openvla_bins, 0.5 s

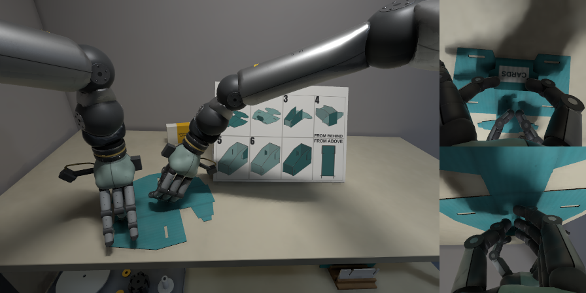R -151 118 520, -58 78 24, 35 50 -79, 3, tips 0 -11 145, 23 9 147, 0 10 147, -23 10 147. L -231 142 488, -5 86 51, -34 -50 80, 36, tips 0 28 128, 23 -102 130, 0 -26 130, -23 -103 129. Base. Camera 409, 6 -86 -52

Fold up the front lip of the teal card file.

128 128 128 128 128 128 6 128 128 128 128 128 128 128 128 128 128 128 128 131 129 131 128 128 128 73 128 128 128 128 128 128 128 128 128 128 128 128 128 128 128
